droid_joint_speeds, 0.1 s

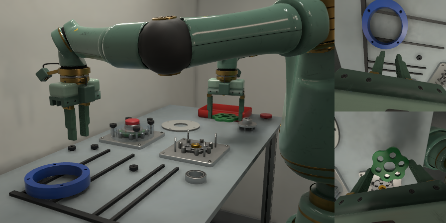R joints 83 30 -92 125 -141 109 -39, 346 -84 914, 0 0 -100, -99 -14 0, 88. L joints 85 55 -77 79 118 -111 54, 543 396 958, 0 0 -100, -8 -100 0, 27. Torso joints 325. Base. Camera 5 981 1195, 45 -86 -24, -89 -46 0

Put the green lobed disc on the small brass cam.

[0.07, -0.44, -0.05, -0.42, 0.08, -0.05, -0.23, 0.29, 0.00, 0.00, 0.00, -0.01, 0.00, 0.00, -0.01, 0.76, 0.000, 0.000, 0.000, 0.00]
